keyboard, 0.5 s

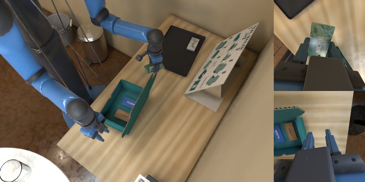R -184 917 282, 23 97 -12, -45 0 -89, 32. L 48 984 672, 0 100 0, 33 0 -95, 50. Base. Camera 1912, -4 88 47, 100 4 0

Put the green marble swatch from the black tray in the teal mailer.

L> a63 r5 s39 e20 x5
